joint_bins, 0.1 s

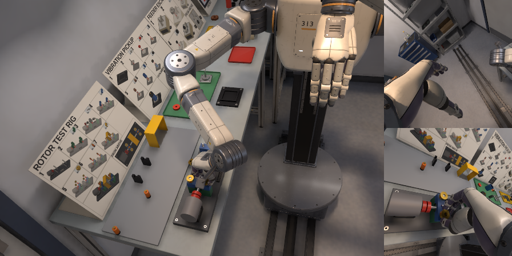R joints 87 34 -103 79 79 -110 161, 562 -295 98, 0 0 -100, -44 -90 0, 15, tips 16 31 124, 24 63 125, 6 59 125, -10 43 56, -22 41 51. L joints 108 12 -60 91 70 -115 70, 507 -7 487, 0 0 -100, -100 0 0, 96, tips 15 12 123, 21 -106 124, 4 -106 125, -13 -107 122, -28 -104 102. Torso joints 745. Base. Camera 1068 -37 948, -61 -32 -73, -30 94 -16

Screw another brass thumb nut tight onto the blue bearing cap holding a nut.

131 128 123 129 130 132 127 3 126 120 131 129 134 130 128 131 129 128 128 128 128 128 128 127 128 128 129 128 128 129 255 128 128 128 128 128 128 128 128 128 128 128 128 128 128 128 130 128 128 128
